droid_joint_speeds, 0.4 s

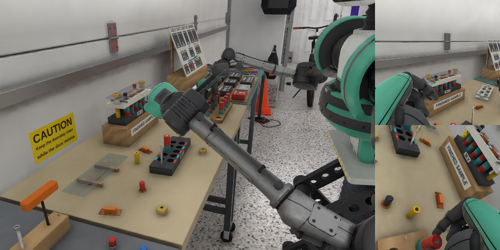R joints 23 58 -6 98 81 -75 -35, 497 -352 915, 0 0 -100, 71 71 0, 9, tips 15 29 125, 15 63 126, 6 44 74, -10 40 66, -21 40 59. L joints 21 55 -6 117 106 -48 0, 475 144 1069, 0 -78 -63, -82 36 -44, 47, tips 15 -3 125, 15 -86 126, 6 -43 74, -10 -40 66, -21 -39 60. Torso joints 258. Base. Camera 278 766 1298, 24 -89 -38, -96 -27 0

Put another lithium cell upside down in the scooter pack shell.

[0.00, 0.00, 0.00, 0.00, 0.00, 0.00, 0.00, 1.00, 0.007, 0.057, -0.024, 0.012, -0.056, -0.026, 0.000, 0.000, -0.008, 0.000, 0.001, -0.008, -0.001, 0.000, -0.005, -0.09, -0.50, -0.07, -0.07, 0.16, 0.24, -0.18, 0.74, 0.000, -0.034, 0.001, 0.000, 0.023, 0.000, 0.000, 0.000, 0.000, 0.000, 0.000, 0.000, 0.000, 0.000, 0.000, 0.000, 0.000, 0.000, 0.000]
